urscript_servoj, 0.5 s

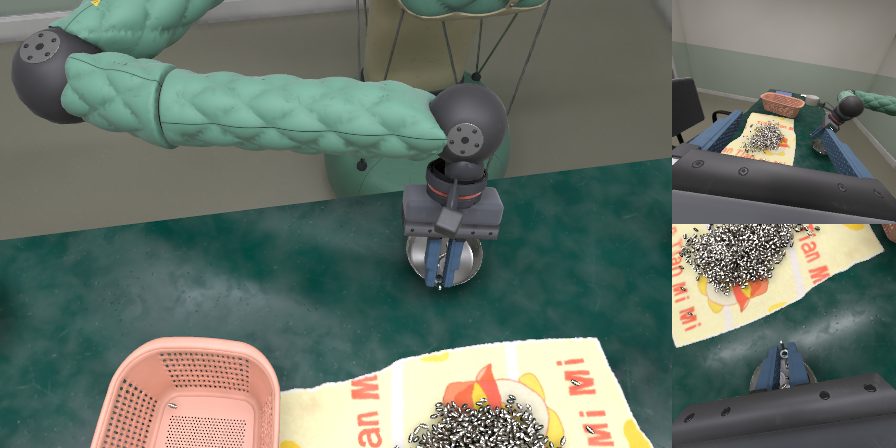R joints 77 55 -75 128 -122 94 80, 699 -225 64, 46 -10 -88, -19 -98 1, 12. L joints 61 42 -39 98 126 -53 129, 837 127 302, 13 -99 -7, -99 -12 -8, 110. Torso joints 454. Camera 976 -416 759, -47 9 -88, 15 99 2
servoj([1.3485, 0.9578, -1.3158, 2.2337, -2.1286, 1.6336, 1.3921]) # right
rq_move(228) # right
servoj([1.0605, 0.7323, -0.6765, 1.7110, 2.2016, -0.9331, 2.2572]) # left
rq_move(0) # left
set_torso([0.454])

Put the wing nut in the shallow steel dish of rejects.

servoj([1.3342, 1.0281, -1.2960, 2.3058, -2.0587, 1.4943, 1.1182]) # right
rq_move(239) # right
